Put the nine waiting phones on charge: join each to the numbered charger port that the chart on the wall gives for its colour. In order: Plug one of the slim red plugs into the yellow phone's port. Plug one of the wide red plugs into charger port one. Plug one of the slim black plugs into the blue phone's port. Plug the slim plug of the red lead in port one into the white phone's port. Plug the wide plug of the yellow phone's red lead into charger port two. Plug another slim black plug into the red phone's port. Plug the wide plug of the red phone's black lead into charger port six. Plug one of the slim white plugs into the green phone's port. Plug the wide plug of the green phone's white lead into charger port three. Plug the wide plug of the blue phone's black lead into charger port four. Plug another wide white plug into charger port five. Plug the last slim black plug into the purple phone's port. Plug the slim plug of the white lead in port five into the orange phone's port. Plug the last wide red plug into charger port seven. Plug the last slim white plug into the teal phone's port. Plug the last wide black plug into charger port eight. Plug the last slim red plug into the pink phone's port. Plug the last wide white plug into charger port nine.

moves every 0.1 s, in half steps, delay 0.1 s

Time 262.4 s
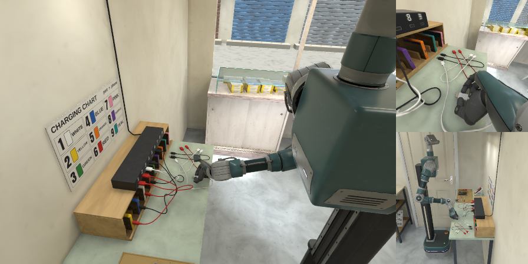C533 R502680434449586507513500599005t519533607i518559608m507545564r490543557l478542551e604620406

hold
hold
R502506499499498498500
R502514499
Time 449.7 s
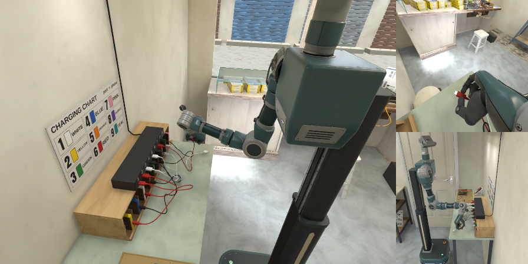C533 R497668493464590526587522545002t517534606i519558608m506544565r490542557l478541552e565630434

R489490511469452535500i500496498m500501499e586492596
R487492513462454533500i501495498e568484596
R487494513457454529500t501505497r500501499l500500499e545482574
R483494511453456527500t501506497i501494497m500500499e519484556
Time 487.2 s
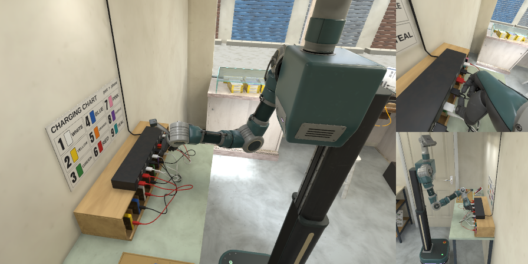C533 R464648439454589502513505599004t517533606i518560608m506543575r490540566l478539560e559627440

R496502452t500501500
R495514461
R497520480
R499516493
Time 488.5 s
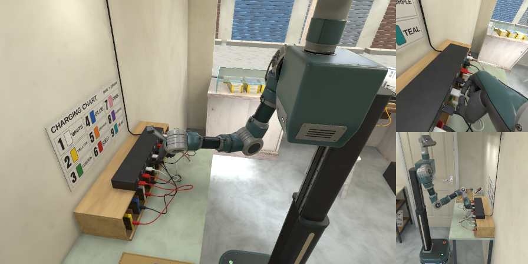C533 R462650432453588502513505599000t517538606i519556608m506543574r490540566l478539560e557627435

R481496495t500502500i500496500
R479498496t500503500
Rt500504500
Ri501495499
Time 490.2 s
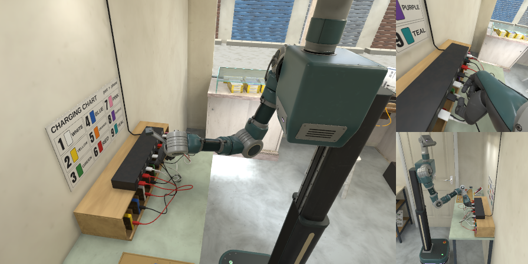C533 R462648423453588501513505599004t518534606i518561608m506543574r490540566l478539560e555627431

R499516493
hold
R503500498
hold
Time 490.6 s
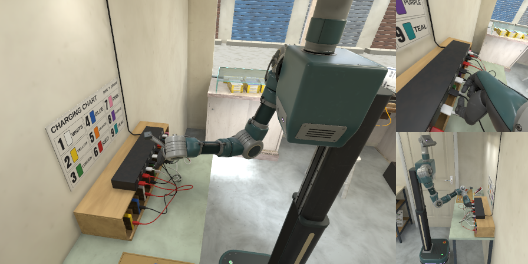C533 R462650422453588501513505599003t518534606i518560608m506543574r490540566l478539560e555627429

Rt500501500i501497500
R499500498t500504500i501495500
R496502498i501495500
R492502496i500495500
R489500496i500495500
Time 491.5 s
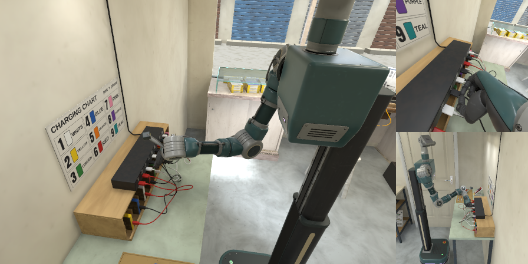C533 R461651422453588502513505599000t518539606i519553608m506543574r490540566l478539560e553626428

Rt500504500
Rt500505500
Rt500501499i500499499
Rt501505497i501494497m500500499r500500499l501500499
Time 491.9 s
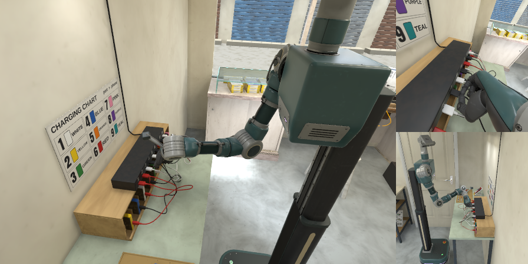C533 R461650422454589502514505599000t517541607i519554609m506543574r490540566l478539560e553626428

R480498498t501506496i501492496m500500498r500500498l501500498
R491498495t501503497i501494497e498500507
R501496492t500497499i500501499m499500500r500500501l500501500
R508492491t500493501i499505500m500500501l500500501
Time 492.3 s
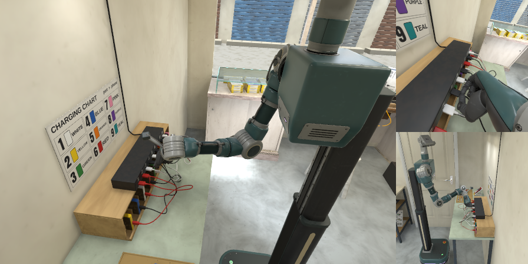C533 R461650422453588502513505599000t517541606i519555608m506543573r490540564l479539558e553626428

R511486489t500492500i499506500
R510482480t500495501
R505482471t500498500i500502500e483494498
R500492462i500501500e472492504
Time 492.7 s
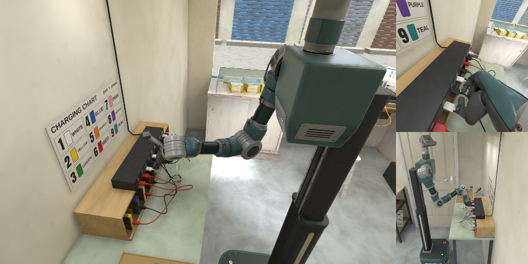C533 R461648420453588501513505599003t517534606i518560608m506543574r490540566l479539559e553626428

R496506460i500499500e471490505
R495516468i500499500e478492505
R495520481e487494506
R499516493e494498505
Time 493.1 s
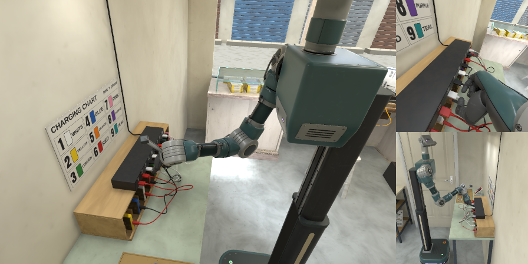C533 R461649413453588502513505599003t517534606i518560608m506543574r490540566l479539559e549625429

hold
hold
hold
R499498498t500504500i500495500
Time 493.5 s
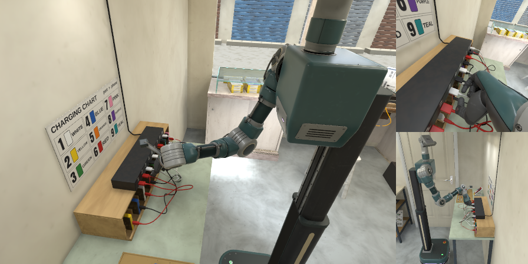C533 R461651412453588502513505599003t517534606i518560608m506543574r490540566l479539559e548624429

R496498501
R492496499t500504500i501495500
R489498499i501495500
R486496496i501495500
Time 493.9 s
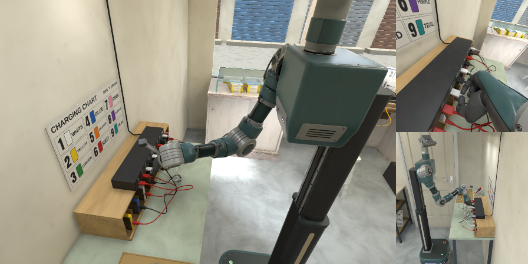C533 R459651412453588502513505599000t517538607i519556608m506543574r490540566l479539559e547624429

R481494495t500502500
Rt500504500i500495499
R479496496t500504500i501494499
Rt500504500
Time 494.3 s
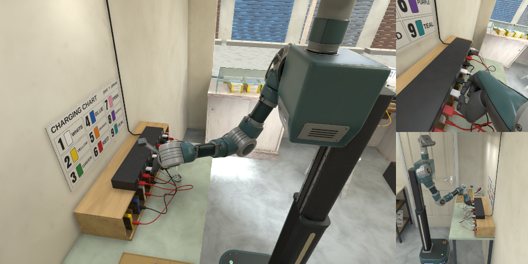C533 R459650412453589502514505599000t517540607i519555609m506543574r490540566l479539559e546624428

Rt500505499i501494498
hold
Rt500501499
R481498495t500497499i500500499
R491498495t501490500i500506498
R502494496t501489498i499508498
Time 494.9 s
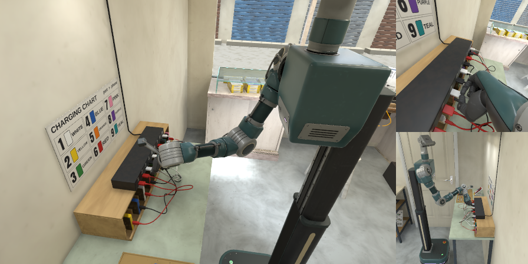C533 R459650412454589502514505599000t517541607i519555609m506543574r490540566l479539559e546624428

R510484500t501489499i499508499
R517474505t500497500
R527468522t500502501i500500501
R535464544t500503500i500498501e518506542
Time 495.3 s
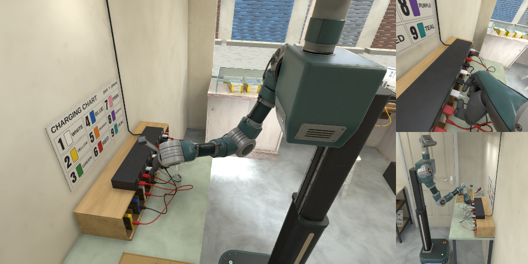C533 R460648412453588501513505599010t518529606i518564607m506543574r490540566l479539559e547624429

R539470576t500502500i500497500e529506563
R538480600e539506576
R539492611i500499500e550504580
R537498611e559504565
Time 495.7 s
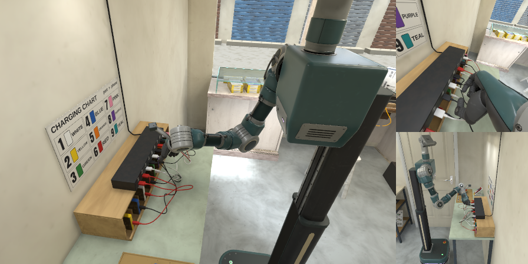C533 R467642426453588501513505599006t518532606i518562608m506543574r490540566l479539559e554626441

R534504608e564502549
R529510602
R523512591
R519510579
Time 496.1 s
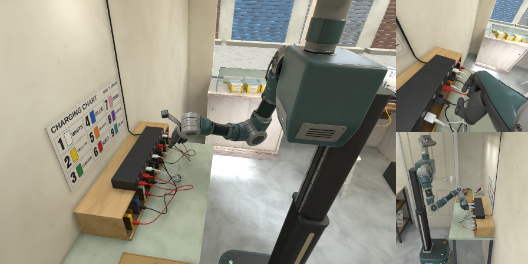C533 R474643449453588501513506599005t518532606i518562608m506543574r490540566l479539559e566626453

R513508559
R508504537
R505502516
hold
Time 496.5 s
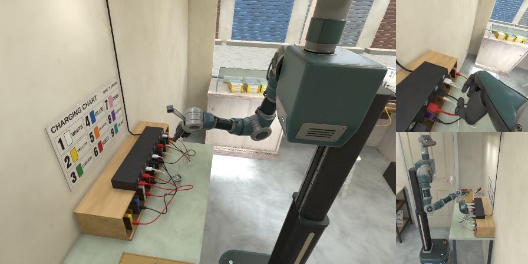C533 R477645462453588501513505599005t518532606i518562608m506543574r490540566l479539559e572624459

hold
hold
R518484506t499494501i499506500
R532470518500502500500t499489500i499511499e519492524
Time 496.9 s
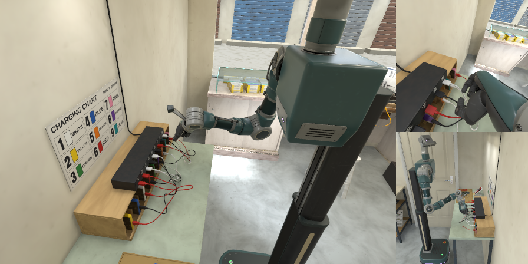C533 R477645463453588501513505599006t518532607i518562608m506543574r490540566l479539559e573624460

R550460537500508500500t497484501i498515500e530488532
R558458551500512500500t497486507i498516508e537486534
R564460564500514500500t498485514i499514516e546484533
R564462574500516500500t500489514i500508513e549480533
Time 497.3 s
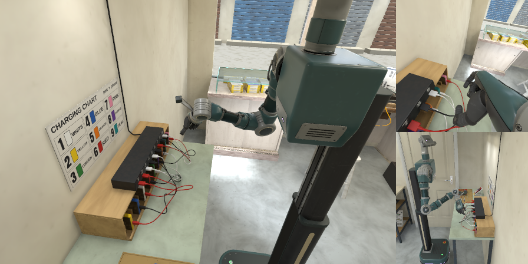C533 R487637472453588504518506598033t515515612i515581614m506543574r490540566l479539559e579622465

R562466581502518499500t501493508i500503506e549478533
R557470582502516499500i500502502e548478531
R550480573502512499500t500499501e545480525
R541488562500510500500t500498500e542480521
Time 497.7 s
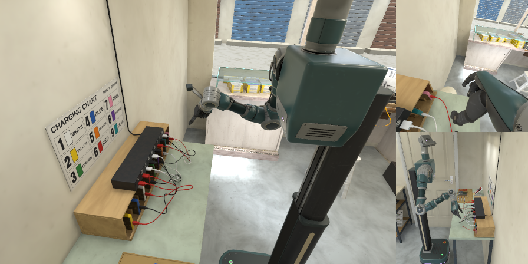C533 R499630489454588509529505595045t515506623i515588624m506543574r490540566l479539559e589618472

R530494548
R521496537t500499500
R513498520
hold
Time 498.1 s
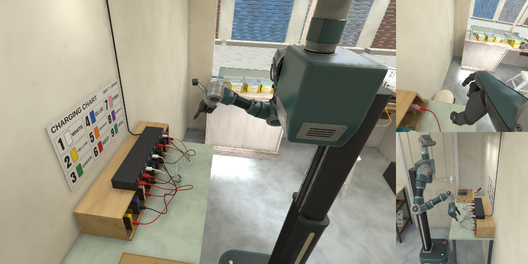C533 R505629498454588510532506594047t515504623i515589624m506543574r490540566l479539559e596615475

hold
hold
hold
hold
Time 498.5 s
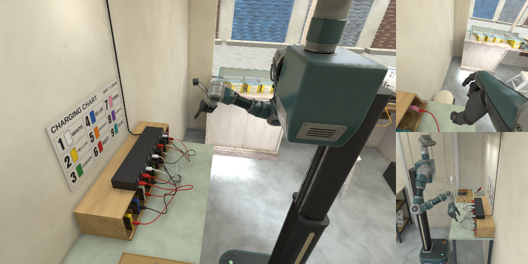C533 R505629499454588510532505594047t515504623i515589624m506543574r490540566l479539559e597615475

hold
hold
hold
hold
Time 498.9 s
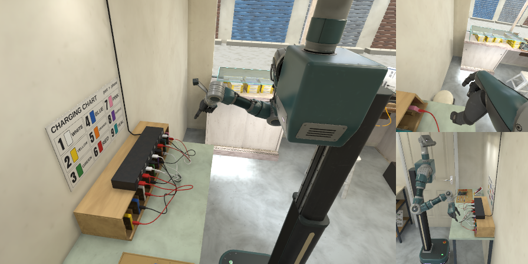C533 R505629499454588511532505594047t515504623i515589624m506543574r490540566l479539559e597615475

hold
hold
hold
hold
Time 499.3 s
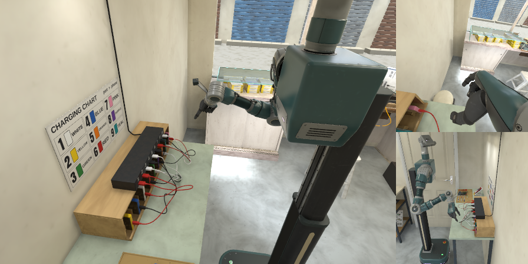C533 R505629499454588511532505594047t515504623i515589624m506543574r490540566l479539559e597615475

hold
hold
hold
hold
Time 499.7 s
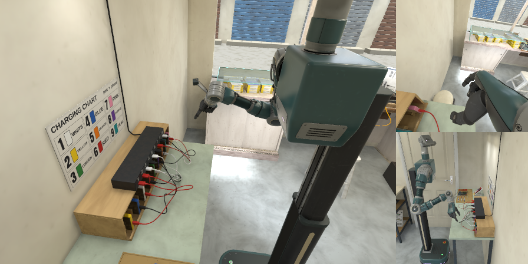C533 R505629499454588510532505594047t515504623i515589624m506543574r490540566l479539559e597615475

done
